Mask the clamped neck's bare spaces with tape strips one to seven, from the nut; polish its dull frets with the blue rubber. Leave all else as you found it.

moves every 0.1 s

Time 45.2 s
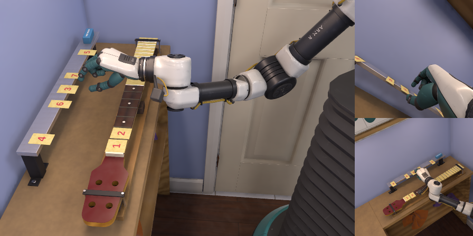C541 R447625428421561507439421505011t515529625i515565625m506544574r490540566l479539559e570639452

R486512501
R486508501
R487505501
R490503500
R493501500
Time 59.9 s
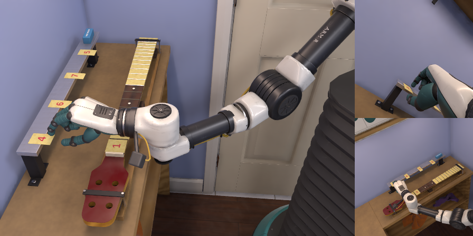C541 R439628384422562507439421506010t515529624i515564625m507543574r490540566l479539560e562627418

R488505501
R490503501
R493501501
R496500500
hold
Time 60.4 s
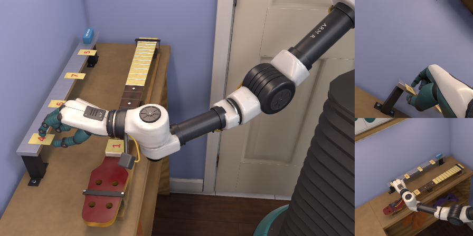C541 R434629384422562507439421506010t515529624i515564625m507543574r490540566l479539560e557623418

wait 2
Rt500504500i500497500
hold
Rt500504500i500497500
Rt500503500i500497500
Rt500503500i500497500
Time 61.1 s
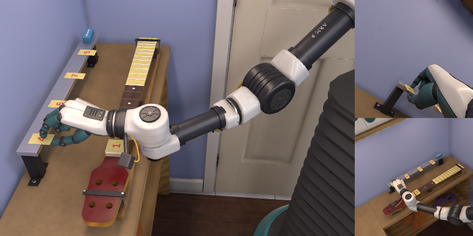C541 R434629384422562507438421506003t515533624i516560625m507543574r490540566l479539560e557623418

Rt500503500i500496500
Rt500503500i500496500
Rt500503500i501496500
Rt500503500i501496500
Rt500498500i501496500
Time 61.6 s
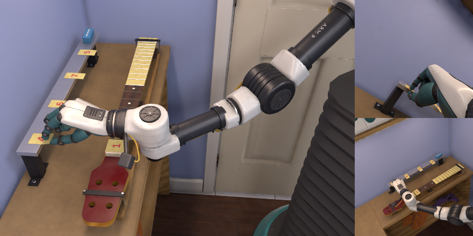C541 R434629384422562507438421506000t515538624i517554625m507543574r490540566l479539560e557623418

Ri500496500
Rt500502499i500499499
Rt500505499i500497499m500500498r500500498l500501498
Rt500506499m500500497r500500497l500500498
R500499500m500500497l500500497
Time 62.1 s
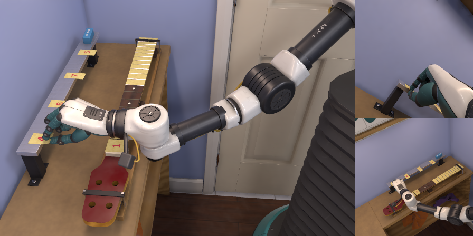C541 R434629384422562507439421506000t515539624i516553625m507543572r490540564l479539558e557623418

R499496500m500500497r500500497l500500498
R498494500i500496499m500500497l500501498
R498492500r500501498
R498491500
R497490500t500503500
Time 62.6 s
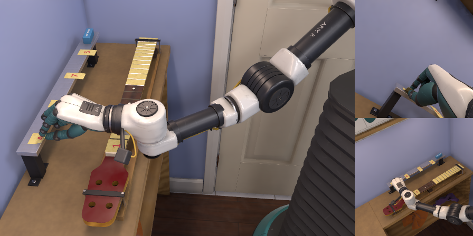C541 R433626384422562507438421506000t515539624i517552625m507543569r490541561l479540555e556621418

R496490500
R496489500
R498488500t501504499i501496499
R500487500
R502488499
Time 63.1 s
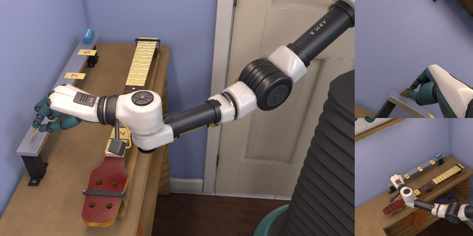C541 R431620385422562507439421506000t515540624i517552626m507543569r490541561l479540555e554619417

R504490499
R505494499
hold
hold
hold
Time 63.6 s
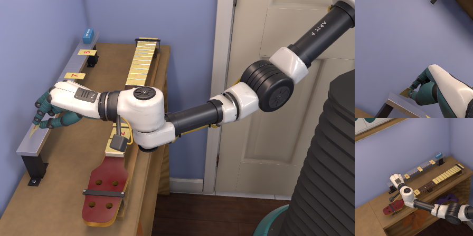C541 R432618384422562507438421506000t515540624i517552626m507543569r490541561l479540555e555620416

hold
R501499500
hold
hold
R501499499
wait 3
R513499507499501499500
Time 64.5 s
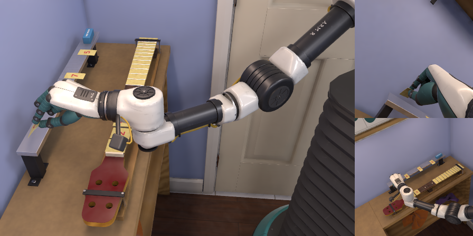C541 R432617384422562507439421506000t515540624i517552626m507543569r490541561l479540555e555619416

R526499515498501498500
R536499524498502497500
R540500530498503496500
R542502533498503495500
R541505535498503495500
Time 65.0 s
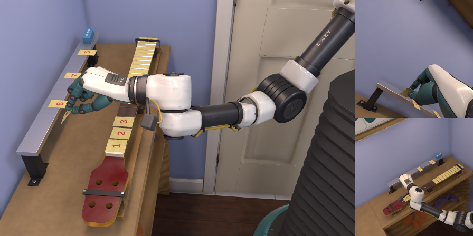C541 R448617396426566507434425511000t515540624i517552626m507543569r490541561l479540555e568634421

R540507536498503495500
R539510537498503495500
R537515536498503494500
R534520533498503495500
R524520522499502496500
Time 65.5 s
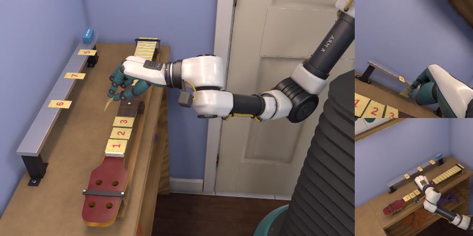C541 R467623414432573507429432516000t515540624i517552626m507543569r490541561l479540555e582645435

R514517512499502497500
R506510504
hold
hold
hold
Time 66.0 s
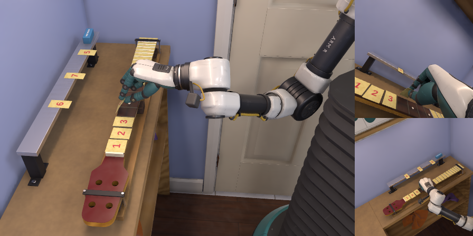C541 R471628418434575507427434518000t515540624i517552626m507543569r490541561l479540555e585646438

hold
R501501499
hold
R500501499
R500501499
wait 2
R502503500
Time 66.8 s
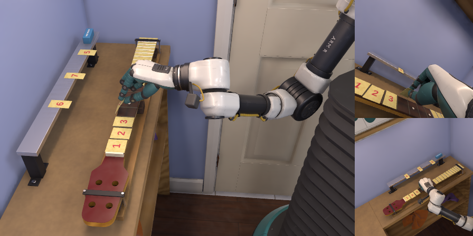C541 R471628418434575507427434518000t515540624i517552626m507543569r490541561l479540555e585646438

R502504500500501499500
R501504500499501494500
R500502499499501488500
R502503499499500486500
R504504498499500486500
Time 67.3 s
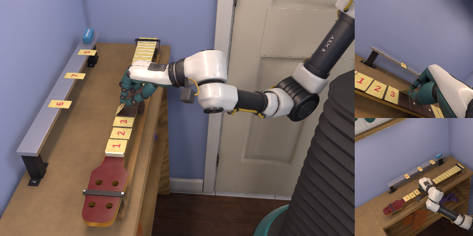C541 R472631418447584507418446520000t515540624i517552626m507543569r490541561l479540555e582645435

R504506499498500485500
R503506499498500484500
R501506500499500483500
R500506500499500483500
R498505500499500482500
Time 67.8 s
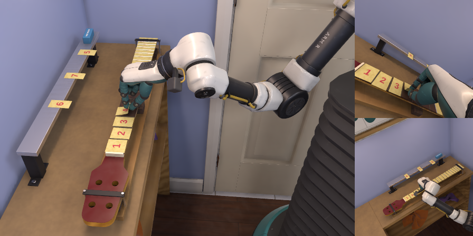C541 R473634417473596504406472521000t515540624i517552626m507543569r490541561l479540555e573640433

R498505499499500482500
R497503500498500483500
R498502500498500485500
R499501500499500490500
hold
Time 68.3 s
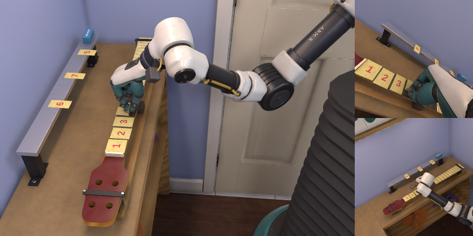C541 R472635417497600502402497521000t516540624i517552626m507543569r490541561l479540555e562632432

hold
hold
hold
R503500499501500507500
R504499499501500513500
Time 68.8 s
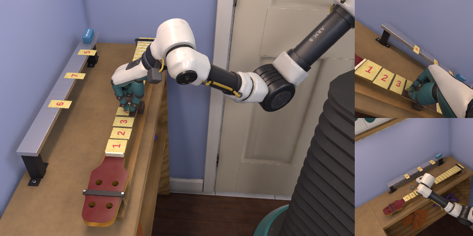C541 R473635417491600502403491521000t515540624i517552626m507543569r490541561l479540555e563633432

R505498499502500517500
R504496499502500518500
R504496499502500517500
R503495500501500517500
R502495500501500517500
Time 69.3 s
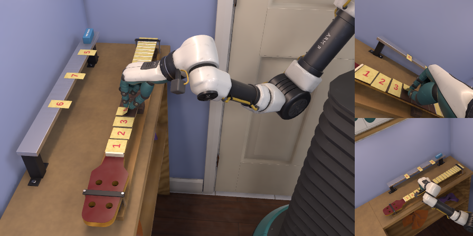C541 R473633418462592505410462521000t516540624i517552626m507543569r490541561l479540555e575641433

R501494499502500517500
R500494499501501514500
R499496498501501509500
R500500499500501502500
R502504499500500496500
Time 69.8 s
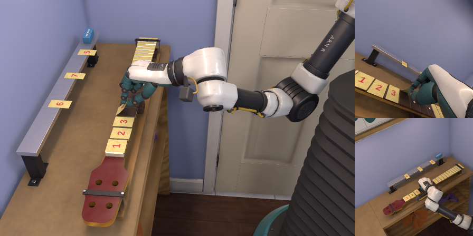C541 R472631417449586507417449521000t516540624i517552626m507543569r490541561l479540555e581644434

R503506499499500490500
R502506499498500485500
R501506499498500483500
R500506500498500483500
R499506500499500483500
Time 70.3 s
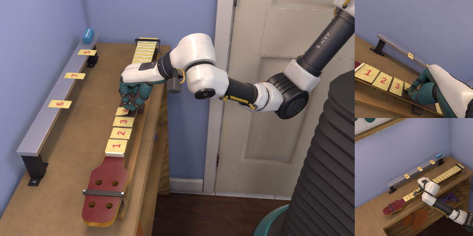C541 R473634417473596504407472522000t516540624i517552626m507543569r490541561l479540555e573640432

R498505500499500483500
R497503499498500482500
R497502500498500484500
R499501500499500490500
hold
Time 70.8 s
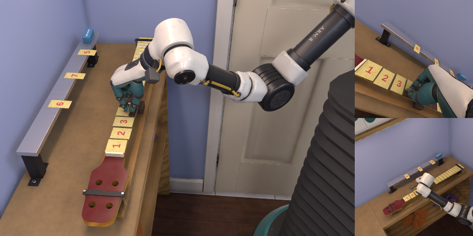C541 R473635417497600502403496522000t516540624i517552626m507543569r490541561l479540555e562632432

hold
hold
R500501500500500496500t501505499i500494498
R499502500499500493500t502509497i502490496m500501498r500501498l500501498
R499503500499500492500t502511496i502488495m500500497r500500497
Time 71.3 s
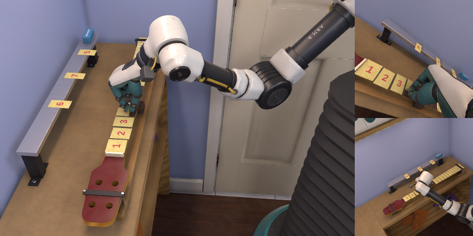C541 R472636417502600501403501523000t516540624i517551626m507544568r490541561l479540555e560630431

R500504500499500493500m500500497l500501498
R500504499500500495500m500500497r499501497l500501498
Rl500501498
Rm500501498
Rr500501499l500500499
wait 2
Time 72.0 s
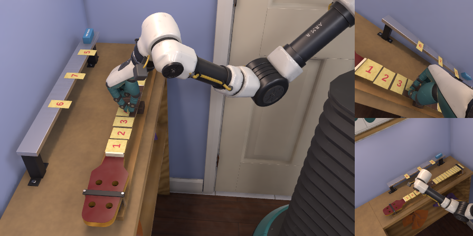C541 R472636417509600501403508523000t516541624i517551625m507545563r490543556l478542551e557628431

Rt500496500i500499500l501500500
Rt500491502i500499500
Rt499490502i500501500
Rt500490502i500501500
Rt500490501
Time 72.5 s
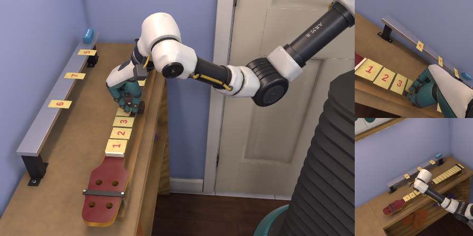C541 R472636417509600501403508523001t515531626i517550625m507545563r490543556l478542551e557628431

Rt501490501
Rt501490501
Rt501490501
Rt498490500i500501500
Rt496490500
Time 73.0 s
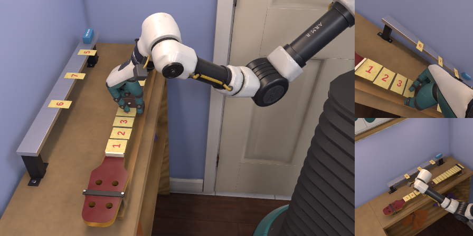C541 R472636417508600501403508523013t516519627i517551625m507545563r490543556l478542551e557628431

Rt496490499
Rt497490499
Rt498490498
R503502499500498499500t498489498
R505499499499494498500
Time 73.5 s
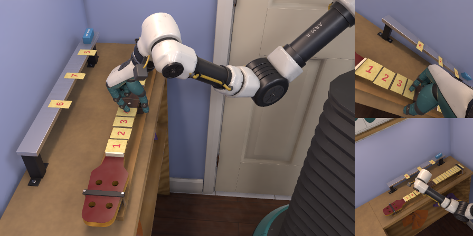C541 R472636417509600501403509522031t511502625i517551625m507545563r490543556l478542551e557628431

R508499499498491498500i500499500
R510499500498490498500t499497500
R510501499498492499500
R507504499t499498500
R504505500t499498500
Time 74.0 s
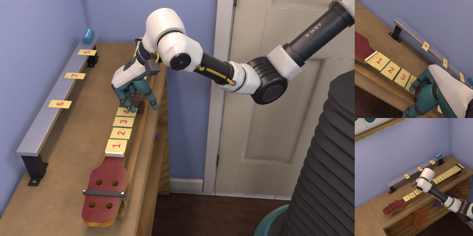C541 R476636417511599499401511509036t509496624i517550625m507545563r490543556l478542551e558629435

hold
R501502500
R499499500
R492497500t500499499
R484496501
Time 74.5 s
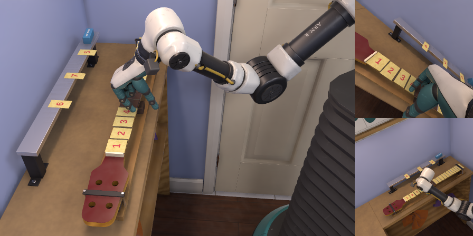C541 R475636417512599499401512509038t509494624i517550625m507545563r490543556l478542551e557629435

R481499501t500501500
R484502501500500500500t500501500
R491504500
R497505500
R500505500
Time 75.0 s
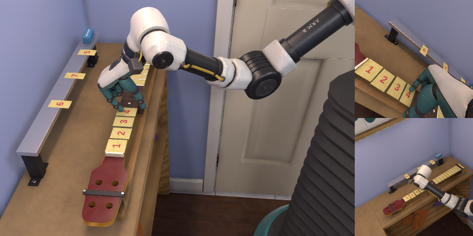C541 R468636418512599499401512509037t509495624i517549624m507545563r490543556l478542551e553625434

hold
R502501499
R502496499
R502489499
R503481499
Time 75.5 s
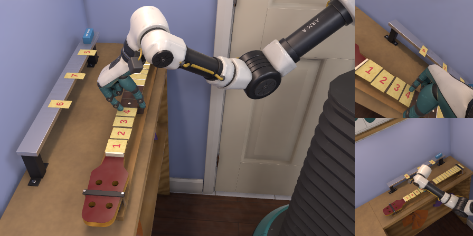C541 R468634418512599499401512509037t509495624i517550625m507545563r490543556l478542551e553624434

R503482500
R502491500
hold
hold
R500497509501500505500t506506501i499510501m500499511r500497510l500497508
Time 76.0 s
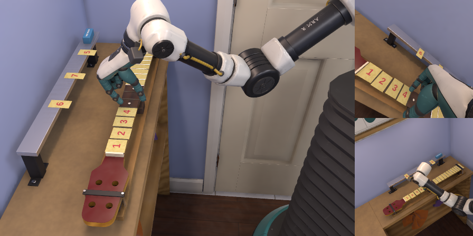C541 R468630418512599499401512509037t509495624i517550625m507545563r490543556l478542551e552622433

R499494520501500511500t506512501i498515501
R498492531501500516500t505511500
R497492535501500519500t502510500
R496492537502500520500t501511500l501500501
R496493538502500521500t500513500
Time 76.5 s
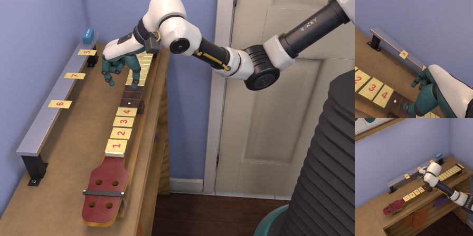C541 R465626433485599502402485509029t515510625i515564626m507544574r490540566l478539559e558629452

R495493538502500520500t500514500
R495494539502500520500t500514500
R494495538502500520500t500505499i500495499r500500499
R493497537501500521500t501515496i502484495m500500498r500500497l500501498
R492498538501500521500t500503500i500501500m499500500r500500499l500501500
